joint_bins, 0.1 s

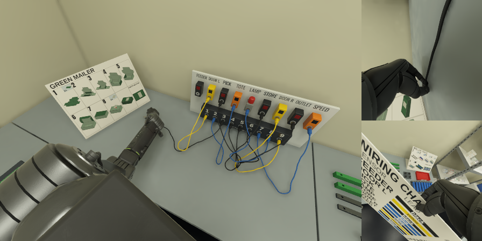R joints 5 126 -26 41 137 -81 -21, 288 -726 1403, -16 11 -98, 83 -52 -19, 0, tips 12 34 104, 17 43 105, 3 43 104, -11 42 102, -23 42 91. L joints 11 21 11 65 -33 -40 4, 492 564 861, -12 73 -67, -98 -19 -3, 4, tips 12 -26 104, 13 -49 105, 5 -37 62, -8 -33 55, -18 -33 50. Torso joints 873. Base. Head 37 49. Camera 115 45 1540, 52 40 -75, 60 -80 0

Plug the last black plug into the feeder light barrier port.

128 128 128 128 128 128 128 0 128 128 128 128 128 128 128 128 128 128 128 128 128 128 128 128 128 128 128 128 128 128 0 128 127 128 128 129 128 128 128 128 128 128 128 128 128 128 128 128 128 128 128 128
